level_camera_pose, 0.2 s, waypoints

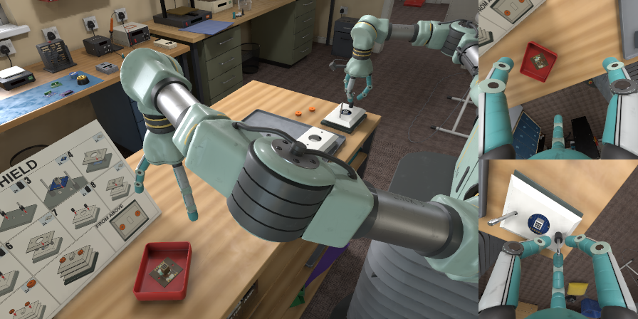R 401 569 1066, 0 100 0, 64 0 77, 26, tips 0 -22 146, 18 10 146, -18 10 146. L -144 435 460, 0 100 0, 54 0 84, 142, tips 0 82 147, 71 -41 147, -71 -41 147. Base. Camera 655, -3 62 78, 100 5 0
R600642516500600500564500577026t500500500i500500500m500500500 L464609365500600500554500584142t500500500i500500500m500500500 B500500500

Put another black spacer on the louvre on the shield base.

R597633515500600500564500577031t500498500i502501500m498501500
